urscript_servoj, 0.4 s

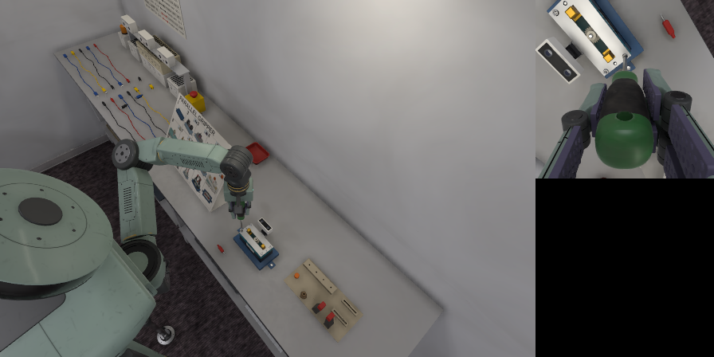R joints -61 108 59 122 57 105 65, 561 -30 225, 0 0 -100, -71 70 0, 30. Torso joints 612. Base. Camera 232 -424 1094, 45 39 -81, 68 -73 3
servoj([-1.0707, 1.8876, 1.0269, 2.1212, 1.0016, 1.8322, 1.1342])
rq_move(191)
set_torso([0.612])
set_base([0.000, 0.000, 0.0000])

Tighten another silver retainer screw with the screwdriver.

servoj([-1.0620, 1.8653, 1.0271, 2.1256, 1.0161, 1.8449, 1.9882])
rq_move(254)
set_base([0.000, 0.000, 0.0001])
